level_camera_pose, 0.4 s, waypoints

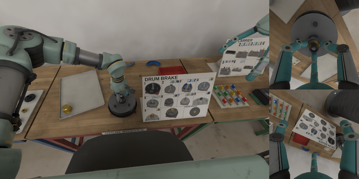R 373 224 296, 0 100 0, -100 0 -9, 142, tips 0 -82 147, 71 41 147, -71 41 147. L -81 534 366, 1 100 0, -10 0 -100, 40, tips 0 28 147, 24 -14 147, -25 -13 147. Base. Head -5 52. Camera 682, 0 79 61, 100 0 0
R593556324500600500400500491142t500500500i500500500m500500500 L480634342501600500490500400040t500500500i500500500m500500500 B500500500 E500500

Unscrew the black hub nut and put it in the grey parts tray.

L480634342501600500491500400020t500489500i492505500m510505500
